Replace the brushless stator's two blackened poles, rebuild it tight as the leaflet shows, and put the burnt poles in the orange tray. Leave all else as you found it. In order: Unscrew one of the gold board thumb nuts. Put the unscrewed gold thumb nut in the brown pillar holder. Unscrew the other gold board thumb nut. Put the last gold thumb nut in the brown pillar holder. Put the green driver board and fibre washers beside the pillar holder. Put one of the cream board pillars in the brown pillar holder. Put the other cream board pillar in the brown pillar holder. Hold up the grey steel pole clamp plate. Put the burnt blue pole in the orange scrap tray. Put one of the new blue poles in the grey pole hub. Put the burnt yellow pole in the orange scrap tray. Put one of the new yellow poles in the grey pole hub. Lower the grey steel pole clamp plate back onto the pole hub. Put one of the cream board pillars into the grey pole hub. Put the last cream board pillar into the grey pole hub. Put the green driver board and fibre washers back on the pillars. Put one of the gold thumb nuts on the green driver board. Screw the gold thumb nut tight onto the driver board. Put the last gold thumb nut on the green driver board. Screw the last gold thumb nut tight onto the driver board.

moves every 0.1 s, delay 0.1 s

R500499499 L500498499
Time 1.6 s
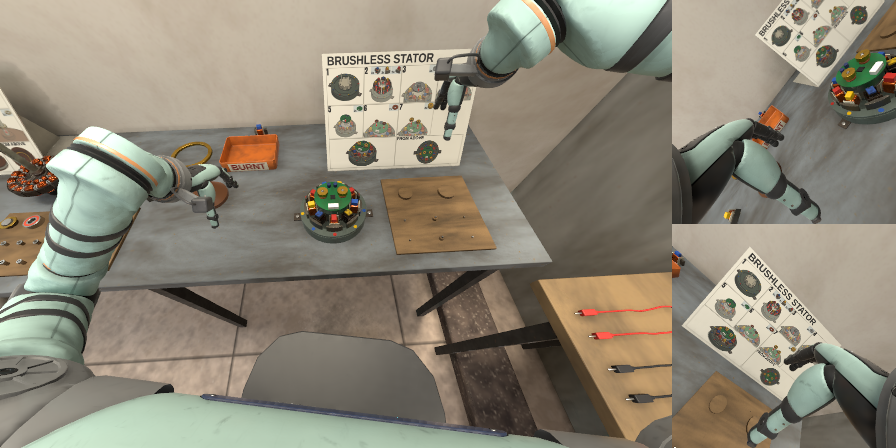C558 R553563351500600500510500599081t513490603i518589604m503589605e608517280 L444587320500600500490500401080t513510603i518411604m503410605e389589273 E505550

B505503503
B516509512
B528516520
R496501506 B534519524
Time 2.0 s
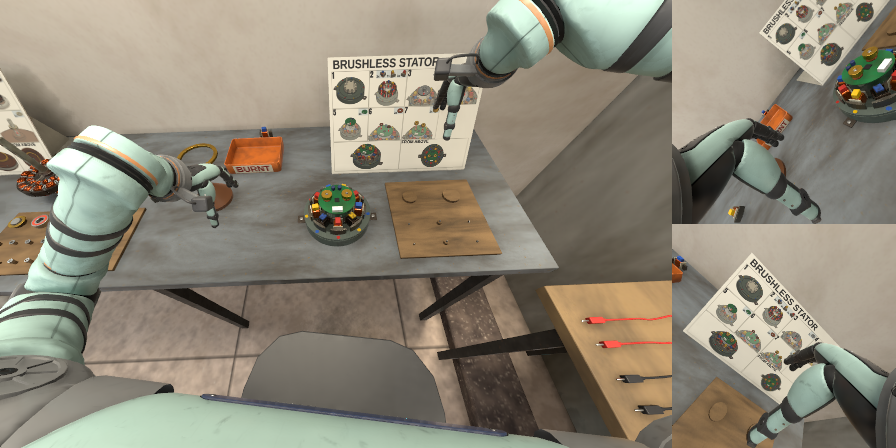C557 R552563353500600501510500599081t513490603i518589604m503589605e608517280 L444586322500600500490500401080t513510603i518411604m503410605e389589276 E505550

L496503506 B530517521
B519511513
hold
hold
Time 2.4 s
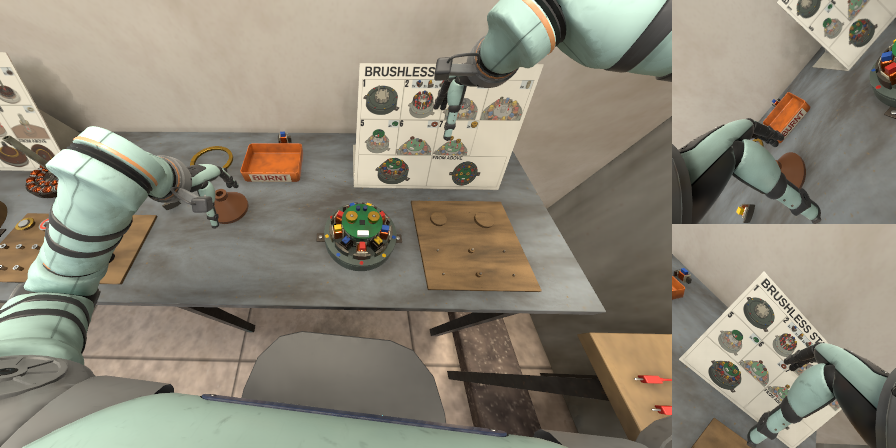C558 R553564350501600499510501599081t513490603i518589604m503589605e610516275 L445587319501600499490499401080t513510603i518411604m503410605e390588270 E505550

hold
hold
hold
hold
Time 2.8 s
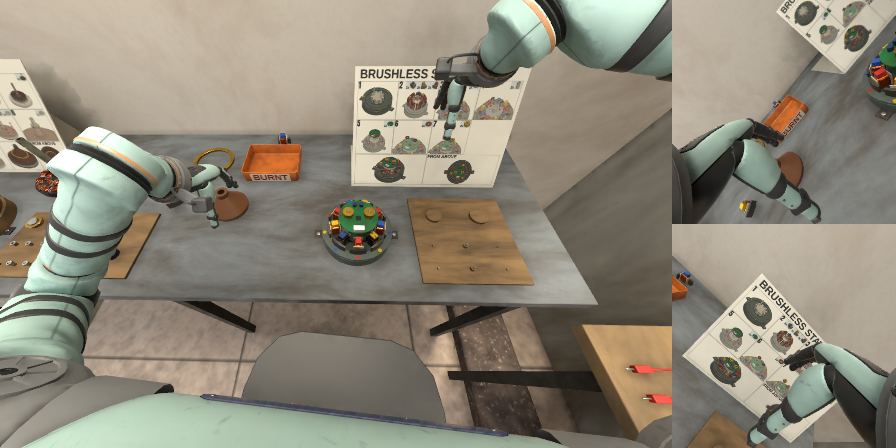C557 R553563352500600500510500599081t513490603i518589604m503589605e607517281 L444586321500600500490500401080t513510603i518411604m503410605e388589275 E505550

hold
hold
hold
hold
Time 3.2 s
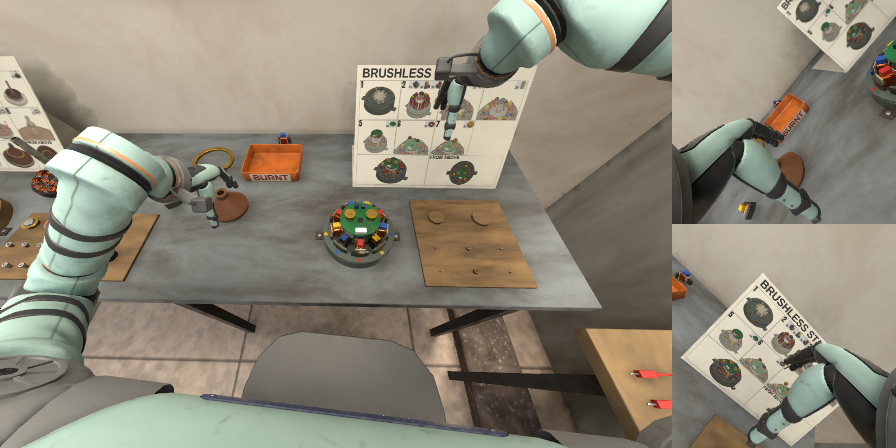C558 R553563351500600500510500599081t513490603i518589604m503589605e608517280 L444587320500600500490500401080t513510603i518411604m503410605e389589273 E505550

hold
R500501501 L500499501
R500502500
R500502498e500505502 L500498499e502504505
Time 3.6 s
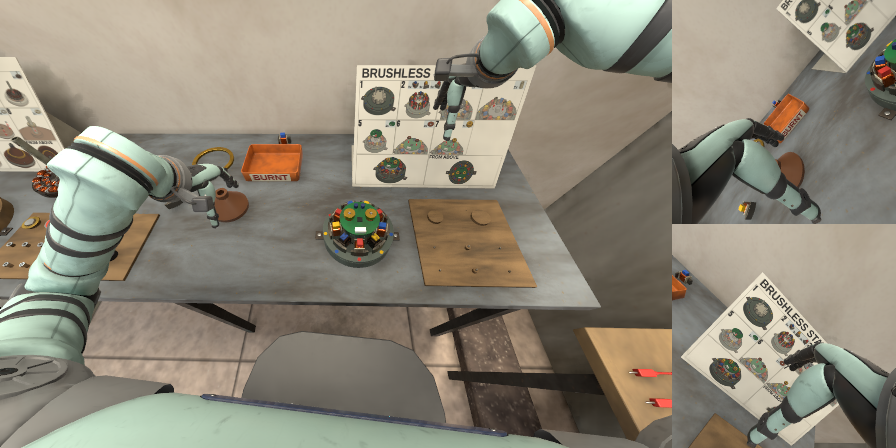C558 R553564352500600500510500599081t513490603i518589604m503589605e608517280 L445587321500600500490500401080t513510603i518411604m503410605e389589273 E505550

R500501497 Le502504506
hold
hold
R500499499 L500499499
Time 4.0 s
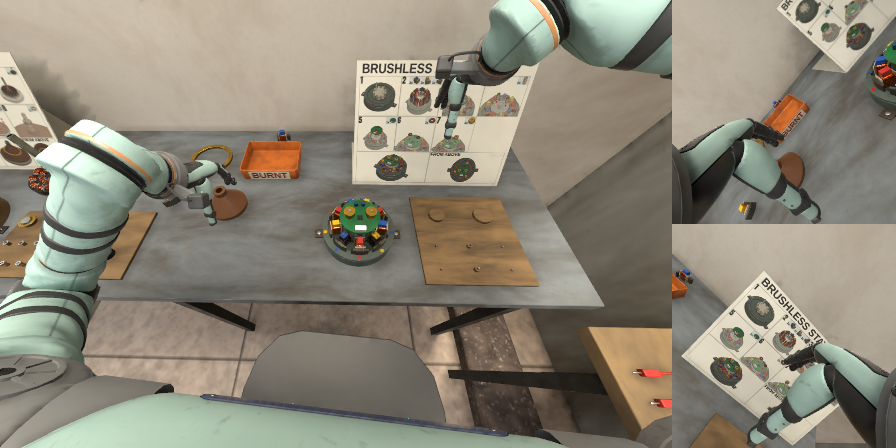C558 R552563351500600500510500599081t513490603i518589604m503589605e608517279 L444585320500600500490500401080t513510603i518411604m503410605e389588274 E505550

hold
hold
L501499504500501500500
L501499510500504500500e505504504
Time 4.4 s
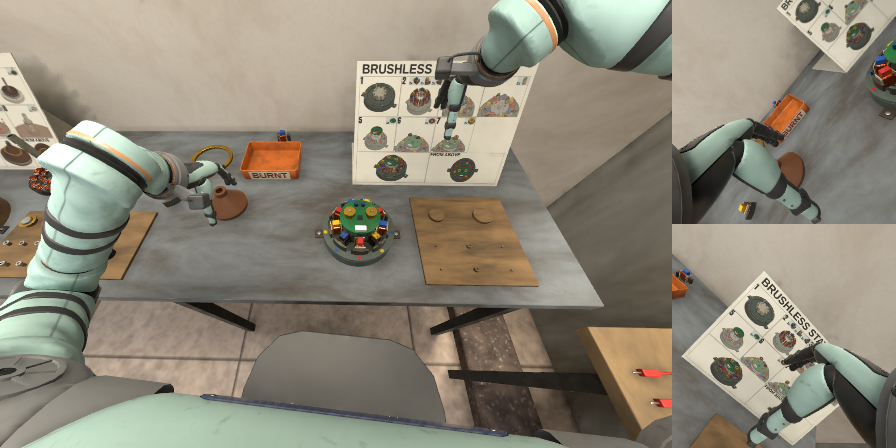C558 R552563351500600500510500599081t513490603i518589604m503589605e608517280 L444585321500600500489500401080t513510603i518411604m503410605e390589275 E505550

L500499518500508500500e507505506
L500498525500511500500e512508508
L500498529501513500500e519511510
L501498528501513500500e523513511
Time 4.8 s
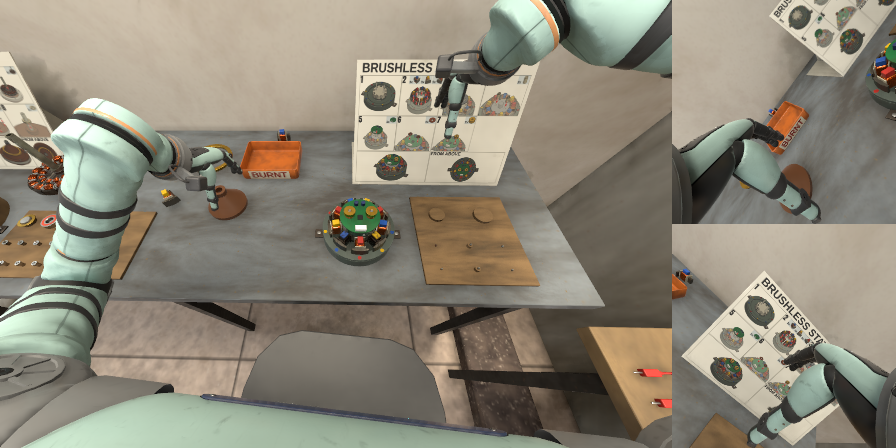C558 R552563351500600500510500599081t513490603i518589604m503589605e608517279 L445585330500600499476499403080t513510603i518411604m503410605e392590277 E505550

L501499520501509500500e519510510
L500499512501505500500e513506507
L501498505
hold
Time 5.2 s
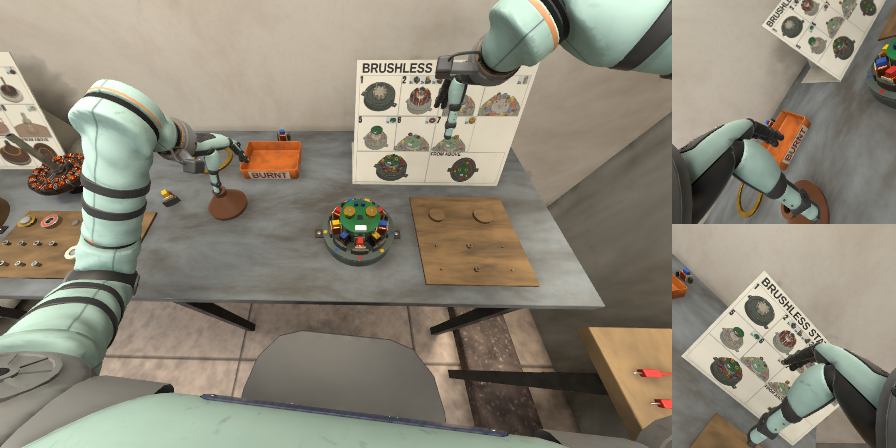C558 R552563351500600500510500599081t513490603i518589604m503589605e608517279 L445585338500600499465499407080t513510603i518411604m503410605e399593280 E505550

hold
hold
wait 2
L500498499
L499497498
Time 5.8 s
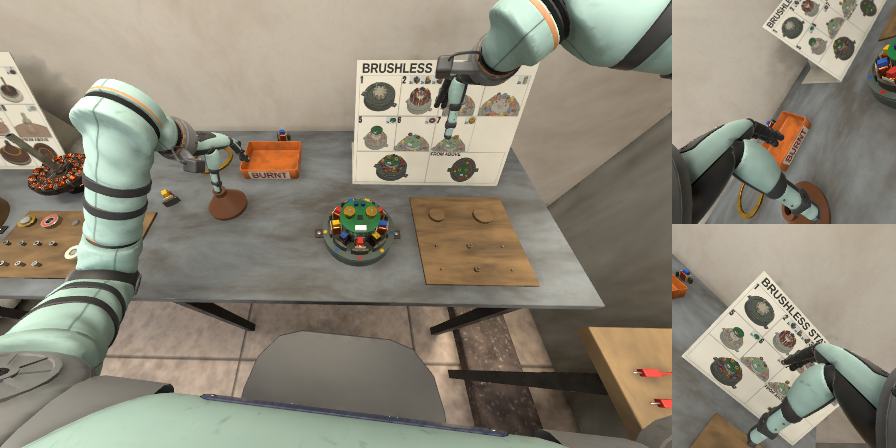C558 R552563351500600500510500599081t513490603i518589604m503589605e608517279 L445585338500600500465500406080t513510603i518411604m503410605e400593281 E505550

hold
L500498499
hold
L501498499
R501500499
R501503499e500504502 L500497498e499500504
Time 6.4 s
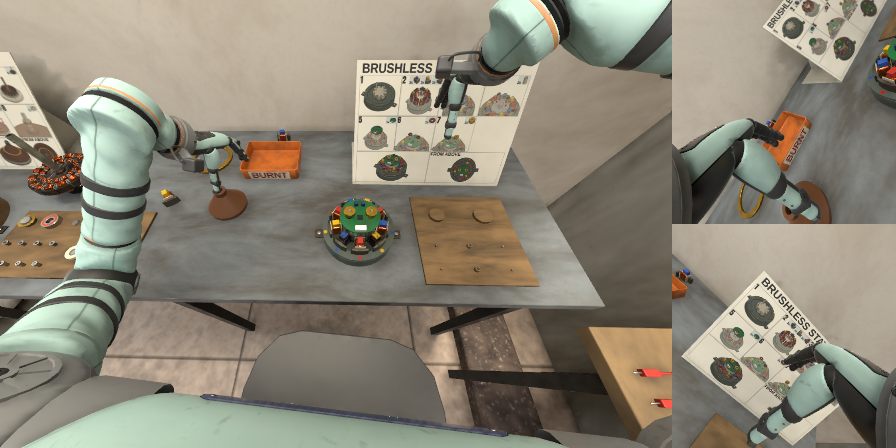C558 R552563351500600500510500599081t513490603i518589604m503589605e608517279 L445585338500600500465500406080t513510603i518411604m503410605e399593281 E505550

R500506499e500508503 Le496500507
R500510500e500512504 Le492499509
R500512500e501514504 L500497500e490498511
R500515499e502517505 Le489498512
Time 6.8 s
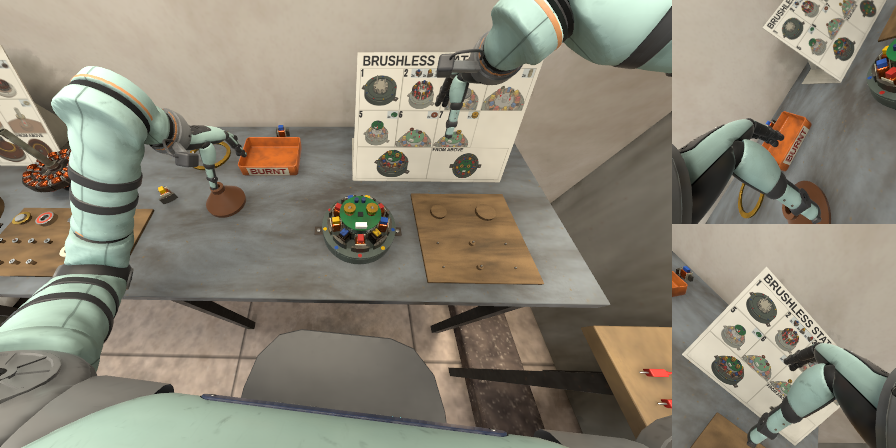C559 R552563349500600500510500599081t513490603i518589604m503589605e609517278 L444580336500600500465500406080t513510603i518411604m503410605e396588282 E505550

R500517499499500500500e502520506 Le488498513
R500517499e502522506 Le488497514
R500517498e503523506 Le488497514
R501518499e503523506 Le490497513
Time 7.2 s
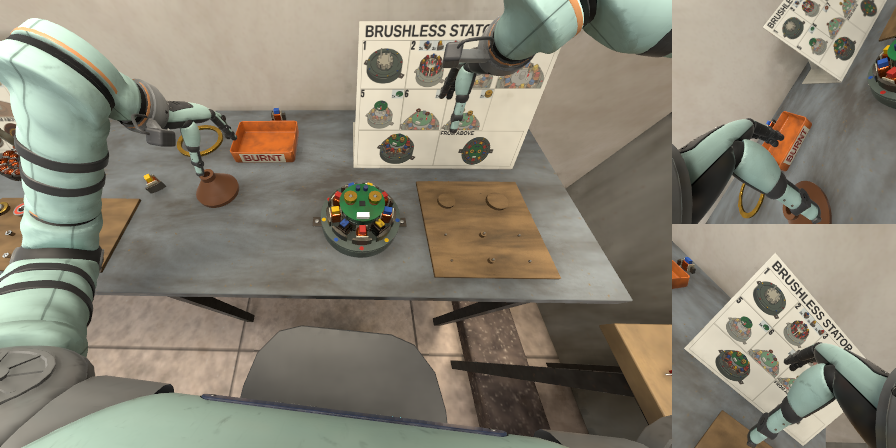C562 R552562344500600499510501599081t513490603i518589604m503589605e610516275 L444570331500600500465500406080t513510603i518411604m503410605e390577282 E505550

R500517499e503522506 Le491497512
R500515498e503521506 Le492498510
R500513498e503519505 Le494499509
R500510498e502516505 L500499499e496500507
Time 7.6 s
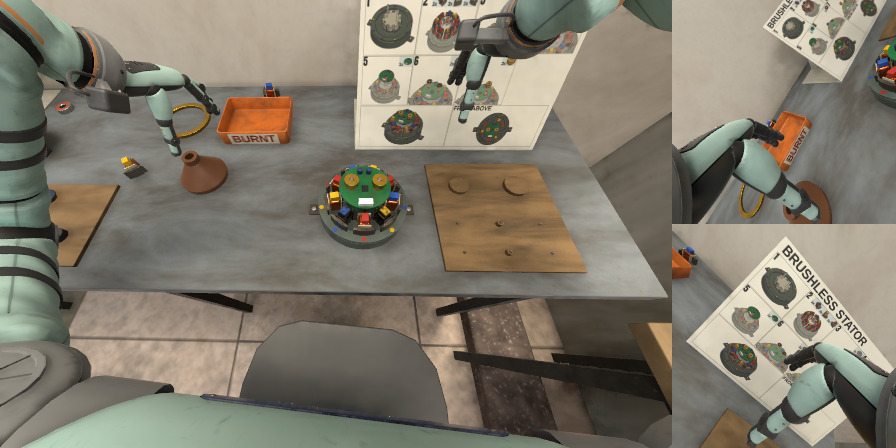C564 R551559338500600499510501600081t513490603i518589604m503589605e611514271 L443559325500600500465500406080t513510603i518411604m503410605e385564280 E505550

R501508498e502514504 Le497501506
R500504498501500500500e501509503
R500500498e499505503
hold
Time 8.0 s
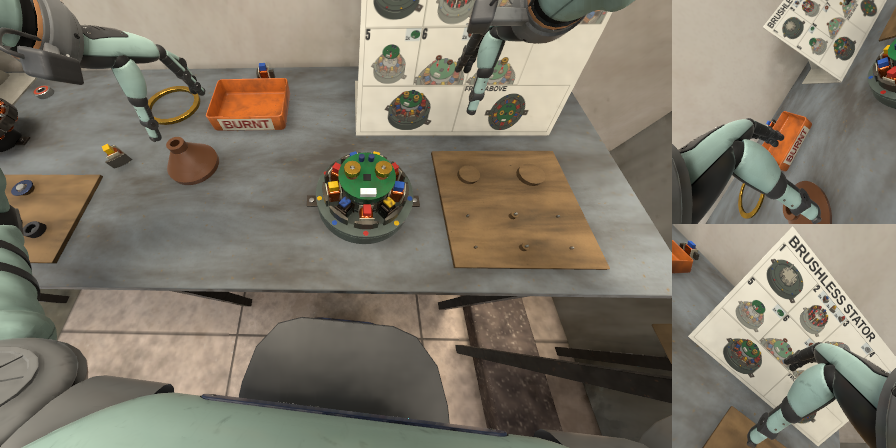C566 R551557334500600500510500600081t513490603i518589604m503589605e611512269 L443553322500600500465500406080t513510603i518411604m503410605e383558279 E505550

hold
hold
L501500499
E498492
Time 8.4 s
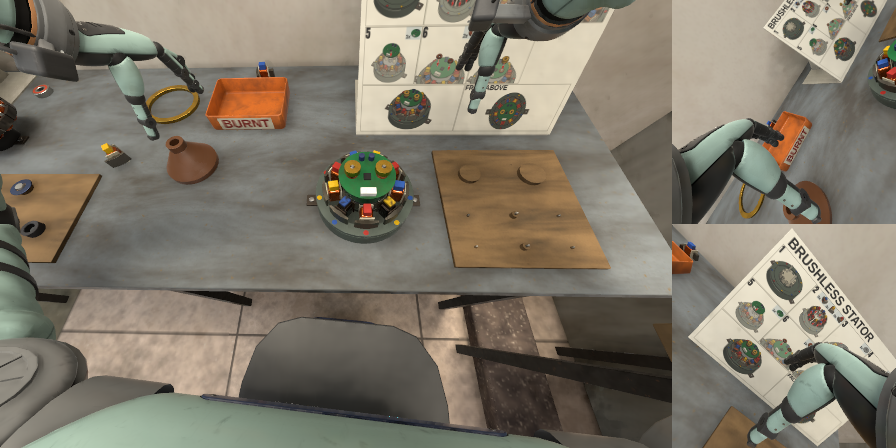C566 R551556334500600500510500599081t513490603i518589604m503589605e611512269 L443553322500600500465500406080t513510603i518411604m503410605e383558279 E505550

E494476
E491463
E492466
L500499499
